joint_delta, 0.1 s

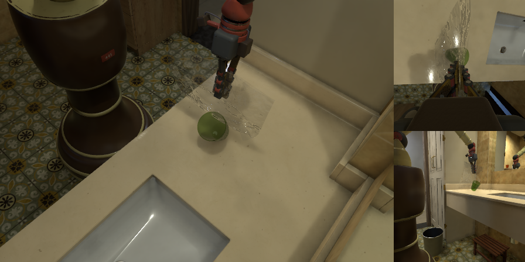R joints -3 26 30 67 -12 56 2, 720 -12 997, 3 -17 -98, 12 -98 17, 1. Torso joints 244. Camera 1045 -508 1623, -37 46 -81, 75 66 3

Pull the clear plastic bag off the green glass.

R494493502509500485428499
